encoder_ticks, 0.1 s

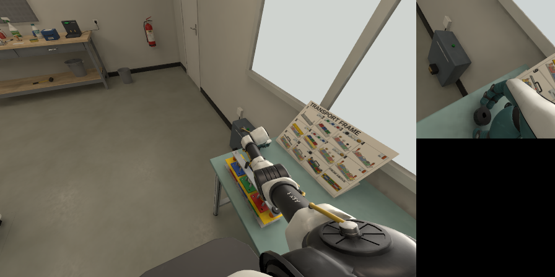R joints 38 22 32 -14 -48 57, 540 -549 838, 0 0 -100, 50 -87 0, 42, tips 14 18 124, 24 76 126, 7 75 125, -10 40 66, -22 39 59. Torso joints 453. Base. Head -22 45. Camera 67 -36 1558, 65 -26 -71, -37 -93 0
2477,2301,2413,1888,1506,2697,42,14,18,124,24,76,126,7,75,125,-10,40,66,-22,39,59,453,0,0,2048,1798,2560

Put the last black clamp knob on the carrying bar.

2474,2301,2419,1889,1503,2697,42,14,18,125,23,75,126,7,75,125,-10,40,66,-21,39,59,453,0,0,2048,1799,2560
